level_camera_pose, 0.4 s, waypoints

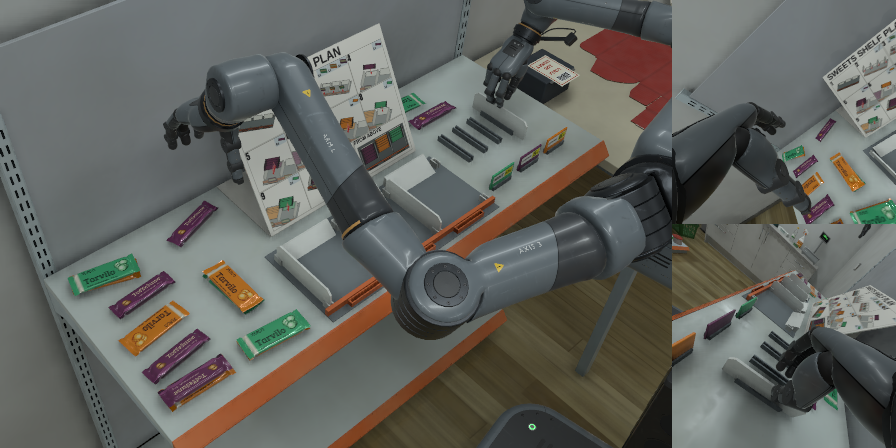R 425 1114 1466, -4 100 -5, -73 -6 -69, 21, tips 17 28 123, 25 66 125, 6 65 125, -13 40 66. L -158 796 889, -1 100 0, 66 1 -75, 96, tips 17 13 122, 29 -106 123, 6 -107 125, -18 -107 121. Base. Camera 1194, 2 73 69, 100 -3 0
R606778617496600495427494431021t500500500i500500500m500500500r500500500 L461699472499600500566501425096t500500500i500500500m500500500r500500500 B500500500

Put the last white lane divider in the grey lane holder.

R607788617496600496428494431021r500500499
